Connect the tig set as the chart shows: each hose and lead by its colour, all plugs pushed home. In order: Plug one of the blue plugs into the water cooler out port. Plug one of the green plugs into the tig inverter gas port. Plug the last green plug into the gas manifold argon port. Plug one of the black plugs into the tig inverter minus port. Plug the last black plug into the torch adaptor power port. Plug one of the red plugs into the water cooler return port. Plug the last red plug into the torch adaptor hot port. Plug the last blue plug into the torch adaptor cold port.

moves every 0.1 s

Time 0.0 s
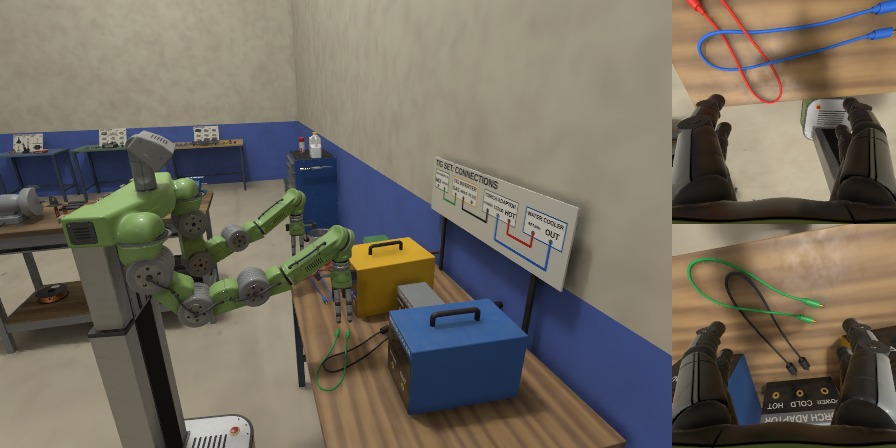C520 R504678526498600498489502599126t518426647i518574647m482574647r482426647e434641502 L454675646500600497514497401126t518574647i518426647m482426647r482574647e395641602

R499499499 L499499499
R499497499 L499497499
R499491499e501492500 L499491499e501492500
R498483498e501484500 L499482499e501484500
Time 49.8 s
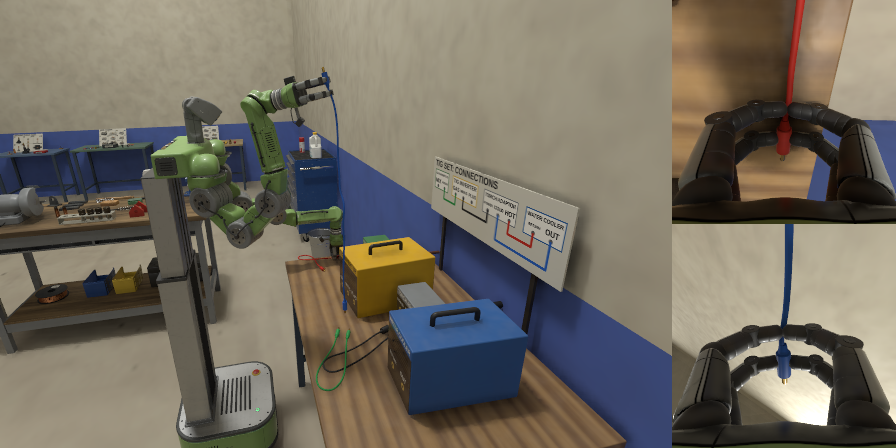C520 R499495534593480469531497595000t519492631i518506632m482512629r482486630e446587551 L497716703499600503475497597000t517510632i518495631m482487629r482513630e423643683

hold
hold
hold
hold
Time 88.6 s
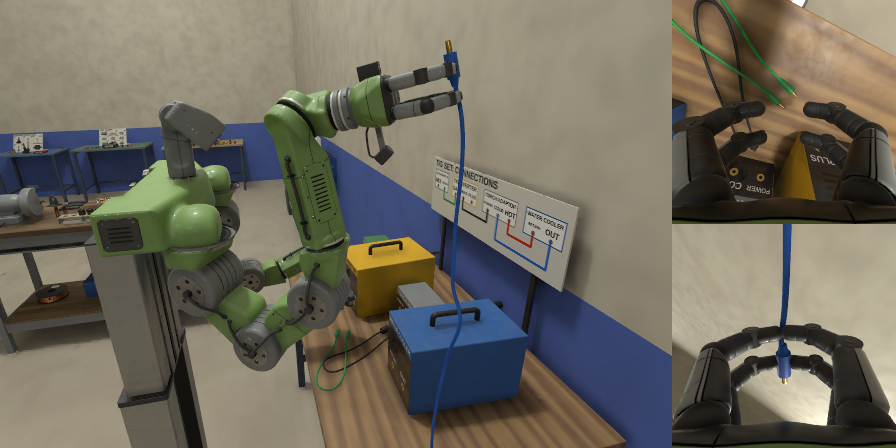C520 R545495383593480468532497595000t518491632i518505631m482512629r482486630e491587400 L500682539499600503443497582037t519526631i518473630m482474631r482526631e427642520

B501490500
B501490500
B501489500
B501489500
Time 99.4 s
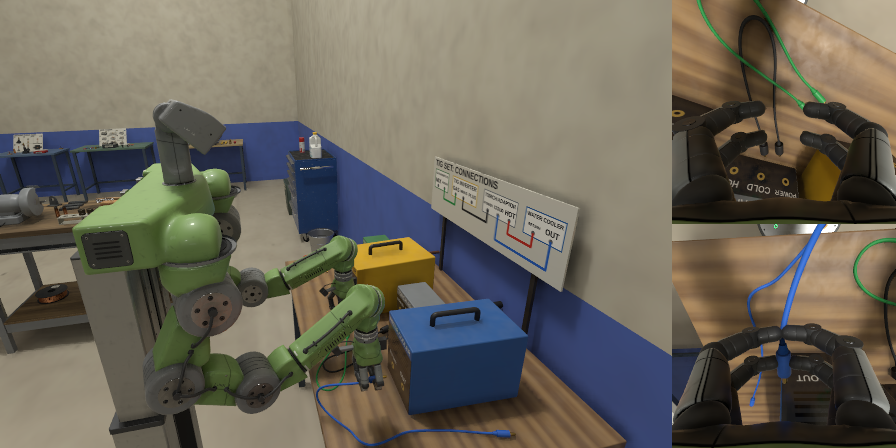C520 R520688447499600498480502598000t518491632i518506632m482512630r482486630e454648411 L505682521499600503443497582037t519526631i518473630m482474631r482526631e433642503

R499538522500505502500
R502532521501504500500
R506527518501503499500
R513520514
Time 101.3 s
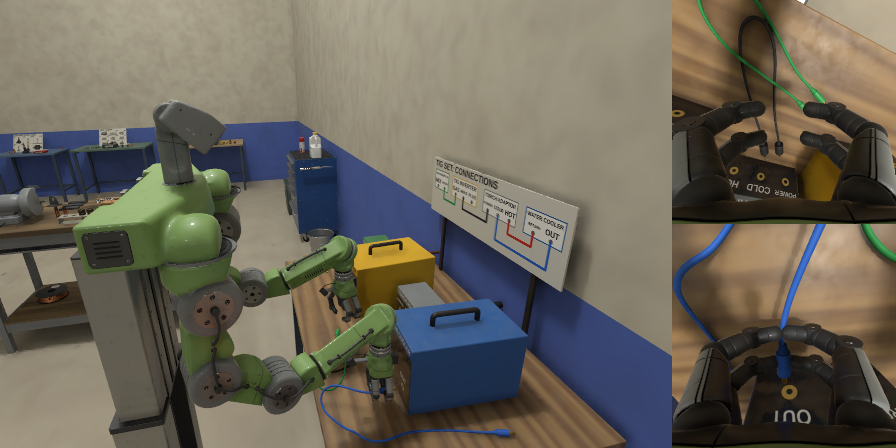C520 R529708459497600498486501599000t518491632i518505631m482512630r482486630e464657418 L505682521499600503443497582037t519526631i518473630m482474631r482526631e433642503

hold
R499499499
R500499499
R502499501500499499500
R504500502500498499500
R505500502
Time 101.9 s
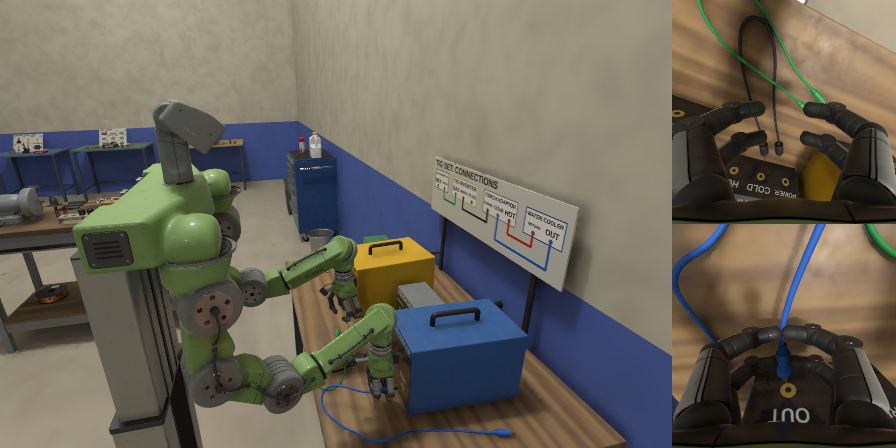C520 R530708460498600498485502599000t518491632i518505631m482512630r482486630e465657419 L505682521499600503443497582037t519526631i518473630m482474631r482526631e433642503

R505499502500498500500
R505499501
R504499500
R503499500
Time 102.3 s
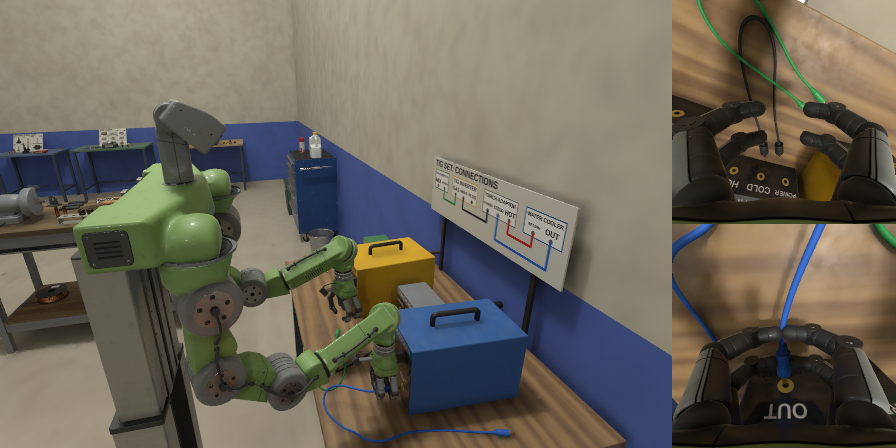C520 R533708461498600498483502599000t518491632i518505631m482512630r482486630e467656420 L505683521499600503443497582037t519526631i518473630m482474631r482526631e433642503

R503500501
R505500501
R505500501
R503499500
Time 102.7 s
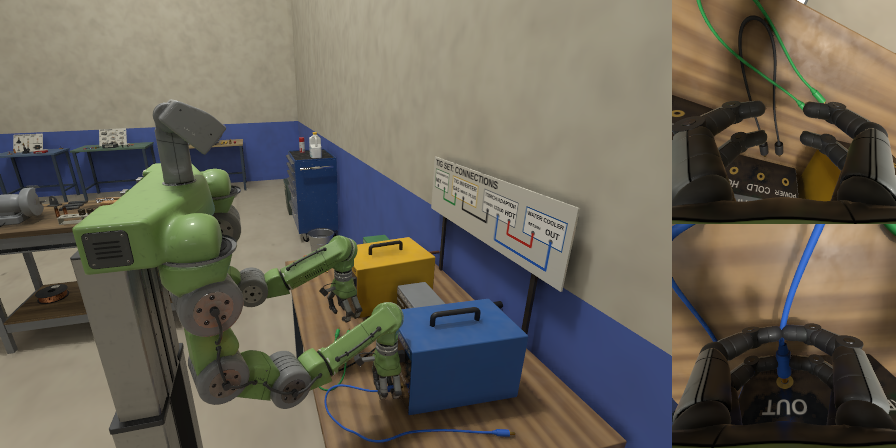C520 R535708461498600498483502599000t518491632i518505631m482512630r482486630e468655421 L505682521499600503443497582037t519526631i518473630m482474631r482526631e433642503

hold
hold
R503499500
R506499501
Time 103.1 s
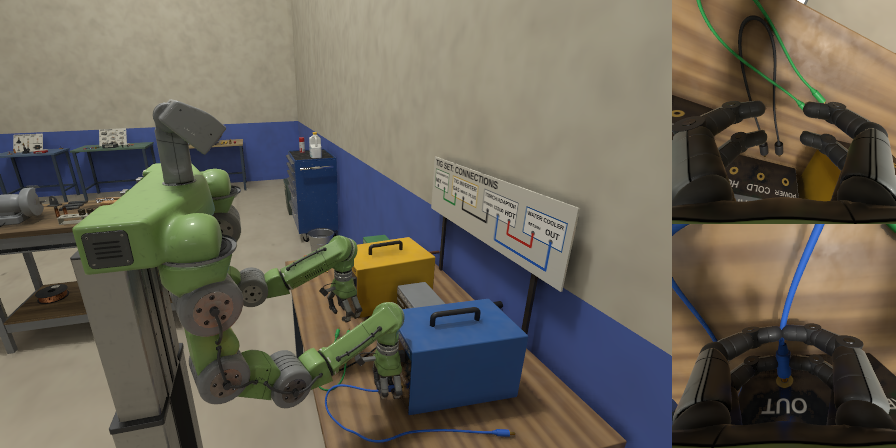C520 R535708461498600498483502599000t518491632i518505631m482512630r482486630e469655421 L505682521499600503443497582037t519526631i518473630m482474631r482526631e433642503

R509499501
R509500500
R509499500
R510499500
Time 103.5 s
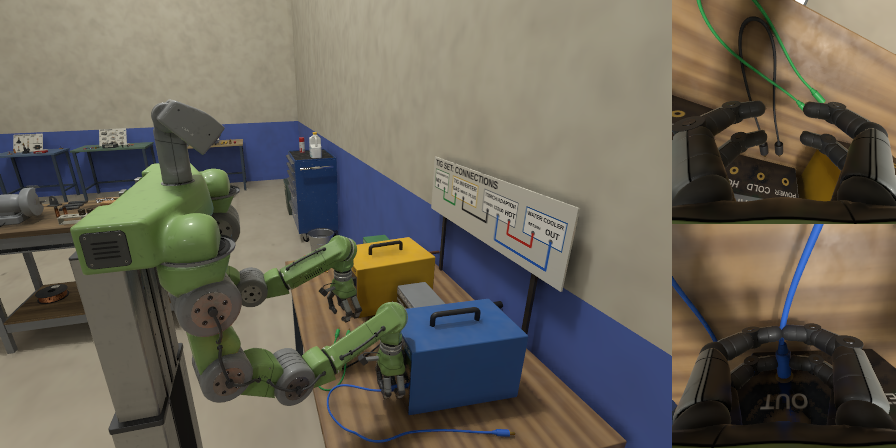C520 R537708462498600498483502599000t518491632i518505631m482512630r482486630e471654422 L505682521499600503443497582037t519526631i518473630m482474631r482526631e433642503

R509499500
R506499500
R503499500
R500499499
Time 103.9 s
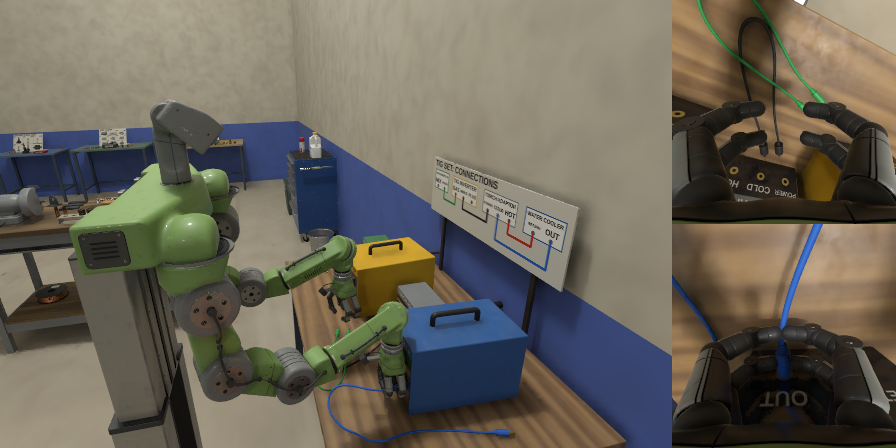C520 R538708462498600498483502599000t518491632i518505631m482512630r482486630e472654422 L505682521499600503443497582037t519526631i518473630m482474631r482526631e433642503

R497499499
R496499498
R496499498
hold
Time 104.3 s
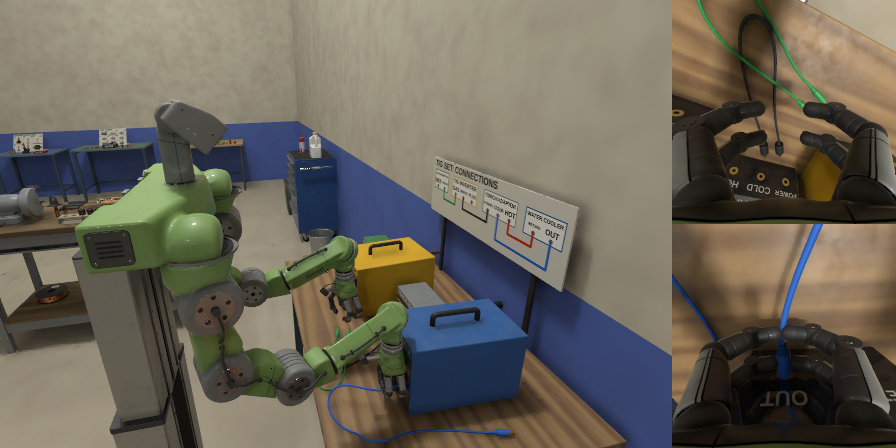C520 R538708462498600498483502599000t518491632i518505631m482512630r482486630e471655422 L506683521498600503443497582037t519526631i518473630m482474631r482526631e433642503

hold
hold
R499499499
hold
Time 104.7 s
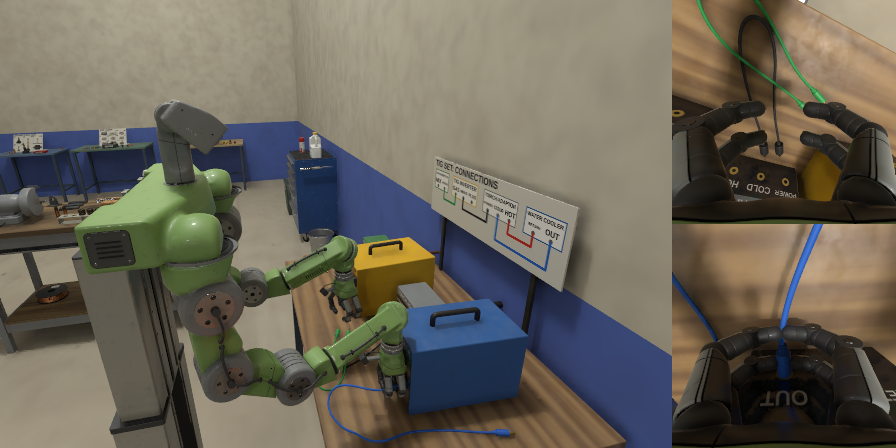C520 R538708462498600498483502599000t518491632i518505631m482512630r482486630e471654422 L505683521499600503443497582037t519526631i518473630m482474631r482526631e432642502

hold
R498499499
R499499499
hold
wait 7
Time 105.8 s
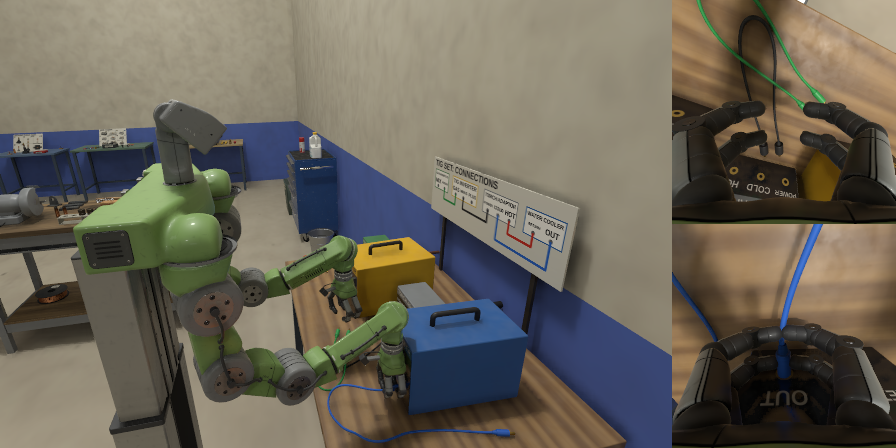C520 R538708462498600498483502599000t518491632i518505631m482512630r482486630e471654422 L505683521499600503443497582037t519526631i518473630m482474631r482526631e432642503

Rt501519484i500471475m500474480r500528480 L495501487500491500500t500496500i500505500m500504500r500495500
R498497499t501507492i500487488m500486490r500515490 L491502473500482500500t500495498i500508497m500508497r500492497e489501493
R494488498500498499500t500491497i500509497m500505498r500497498 L486504458500472500500t500499500i500502500m500502500r500498500e483504491
R488478497501494499500t500484500i500519499m500513500r500489500e497497499 L483505448499465500500t500499499i500504499m500504499r500496499e480504491
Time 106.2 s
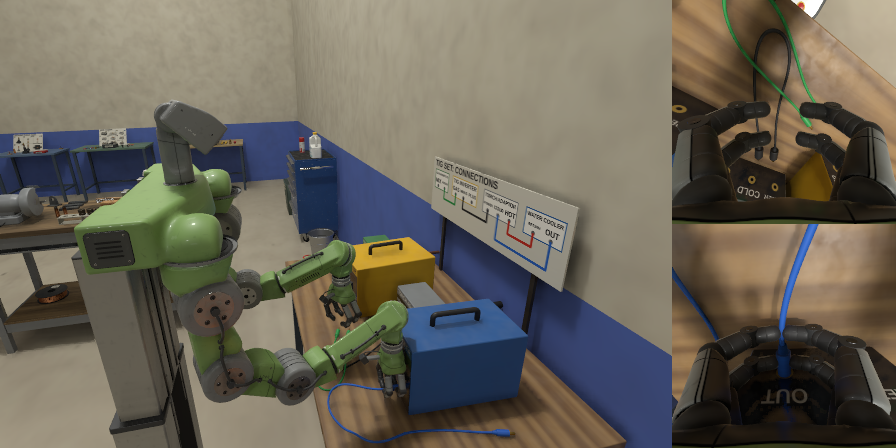C520 R538707461498600497482502598002t518489630i518507630m482513630r482486630e470654422 L503684512498600503426497567028t519523630i518479629m482479629r482521629e428642500

R480473493501483500500t500483502i500521500m500514501r500487501e496500498 L481505443499460500500t500492497i500513495m500513495r500487495e481503493
R475478489500471500500t500499501i500506502m500502502r500498502e496503497 L481507442499459500500t500501501i500500501m500500501r500500501e485504495
R477485485500464500500t500500499i500502501m500501501r500499501e492503497 L484507443499461500500t500501502i500496502m500496502r500504502e489504497
R481491482500462500500t500496499i500505500m500505500r500495500e492503495 L486506447499465500500e493501498
